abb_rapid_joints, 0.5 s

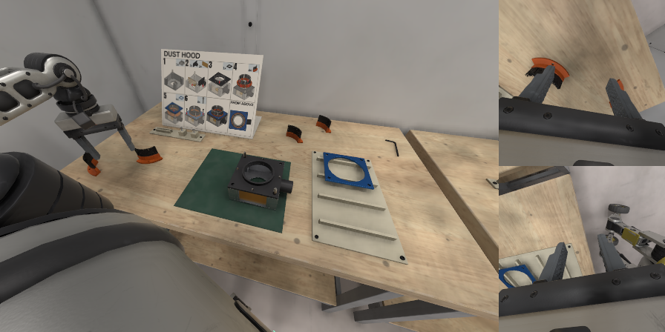R joints 111 66 -94 119 -74 99 125, 361 -265 176, 0 0 -100, -94 -34 0, 48. L joints 100 121 -91 104 -93 99 -136, 184 588 91, 0 -1 -100, -87 49 0, 80. Torso joints 431. Base. Head 35 45. Camera 106 47 403, 58 41 -71, 58 -82 0
T_ROB_R: MoveAbsJ [111.5,65.6,-93.6,119.2,-74.3,99.5,125.0], vmax, fine, tool0;
T_ROB_R: g_MoveTo 48.0;
T_ROB_L: MoveAbsJ [99.9,120.8,-90.9,104.2,-92.6,98.6,-135.8], vmax, fine, tool0;
T_ROB_L: g_MoveTo 79.7;
Set_torso [430.7];
Set_base [0.0,0.0,0.0];
Set_head [35.3,45.1];

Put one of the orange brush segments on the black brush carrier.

T_ROB_R: MoveAbsJ [111.4,65.7,-93.6,119.3,-74.5,99.3,125.0], vmax, fine, tool0;
T_ROB_L: MoveAbsJ [100.5,119.4,-91.2,80.3,-96.3,97.2,-146.4], vmax, fine, tool0;
Set_torso [432.1];
Set_base [-0.1,0.0,0.0];
Set_head [35.2,45.1];
